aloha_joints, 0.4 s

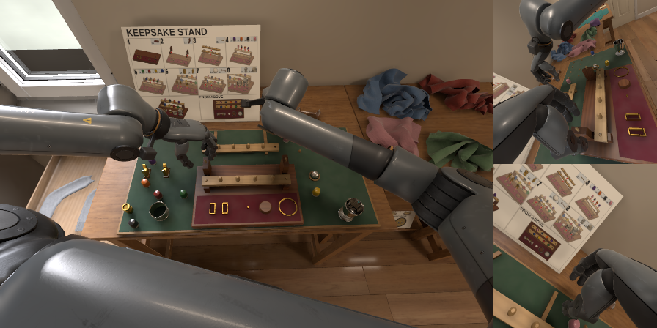R joints 55 23 -67 87 27 -68 62, 618 72 110, 0 0 -100, 96 27 0, 38, tips 17 20 124, 26 74 125, 6 74 124, -15 74 121. L joints 37 104 -66 144 69 -24 19, 404 212 140, -10 -7 -99, -73 68 2, 38, tips 17 -19 124, 26 -74 125, 6 -74 125, -15 -74 121. Torso joints 675. Base. Head 14 58. Camera 117 17 635, 51 13 -85, 24 -97 0
[0.649, 1.822, -1.156, 2.513, 1.210, -0.427, 0.336, 0.40, 0.017, -0.019, 0.124, 0.026, -0.074, 0.125, 0.006, -0.074, 0.125, -0.015, -0.074, 0.121, 0.964, 0.398, -1.165, 1.522, 0.470, -1.185, 1.078, 0.39, 0.017, 0.020, 0.124, 0.026, 0.074, 0.125, 0.006, 0.074, 0.124, -0.015, 0.074, 0.121, 0.675, 0.000, 0.000, 0.000, 0.243, 1.012]

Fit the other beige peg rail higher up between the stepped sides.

[0.577, 1.958, -1.019, 2.496, 1.884, -0.454, -0.380, 0.40, 0.017, -0.019, 0.124, 0.026, -0.075, 0.125, 0.006, -0.074, 0.125, -0.015, -0.074, 0.121, 0.932, 0.326, -1.214, 1.566, 0.385, -1.253, 1.170, 0.39, 0.017, 0.020, 0.124, 0.026, 0.074, 0.125, 0.006, 0.074, 0.124, -0.016, 0.074, 0.121, 0.675, 0.000, 0.000, 0.000, 0.242, 1.012]
